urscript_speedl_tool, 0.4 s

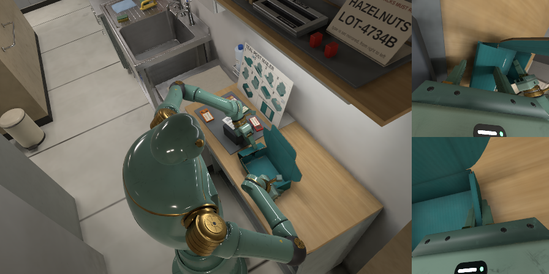R 150 1188 615, 59 77 25, 39 0 -92, 9. L 50 1138 849, 35 83 -43, 32 -54 -78, 62. Base. Camera 1212, -12 77 63, 99 16 0

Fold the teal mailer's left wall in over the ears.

speedl(in_tool([0.000, 0.000, 0.000, 0.00, 0.00, 0.00]), a=5) # right
rq_move(255) # right
speedl(in_tool([-0.006, 0.044, 0.049, -0.08, 0.04, -0.03]), a=5) # left
rq_move(118) # left
set_base([0.000, 0.000, 0.000])
